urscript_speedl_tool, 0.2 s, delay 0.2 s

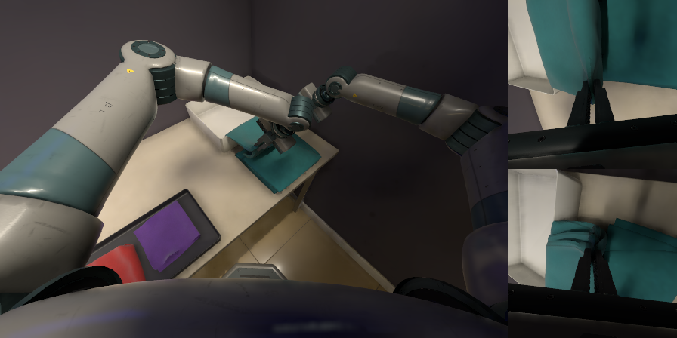R 167 524 608, -35 87 36, 61 50 -61, 7. L 20 523 463, -35 87 36, 60 50 -62, 8. Base. Camera 670, 0 83 56, 100 0 0

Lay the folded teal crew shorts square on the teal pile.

speedl(in_tool([-0.002, 0.076, -0.006, 0.04, -0.03, 0.02]), a=5) # right
rq_move(246) # right
speedl(in_tool([-0.004, 0.073, -0.013, 0.04, 0.00, 0.00]), a=5) # left
rq_move(243) # left
set_base([0.000, 0.000, 0.00])
